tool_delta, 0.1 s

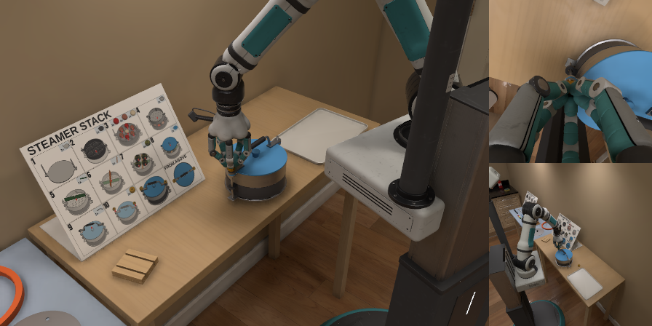R -48 750 1057, 0 100 0, 96 0 29, 9, tips 0 -13 146, 11 -4 145, 7 10 145, -6 10 145, -11 -3 145. Base. Camera 1763, -1 58 81, 100 2 0

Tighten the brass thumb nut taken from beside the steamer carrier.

R500500500500500476502t500500500i502499501m501501501r498501502l498499501 B500500500
